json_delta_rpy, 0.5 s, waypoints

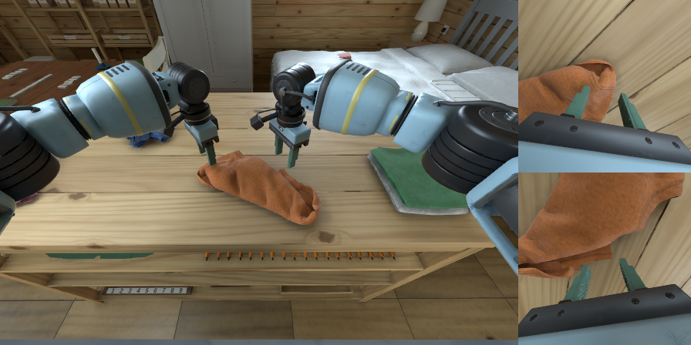R 616 -74 892, 0 0 -100, 86 50 0, 52. L 625 152 891, 0 0 -100, 80 59 0, 52. Base. Head 0 48. Camera 203 0 1281, 67 0 -74, 0 -100 0

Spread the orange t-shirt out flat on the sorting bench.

{"right": {"position": {"x": 2.0, "y": 0.6, "z": -50.9}}, "left": {"position": {"x": -0.7, "y": 1.3, "z": -51.2}}, "base": {"forward": 0.1, "left": 0.1, "turn_left": 0.0}}
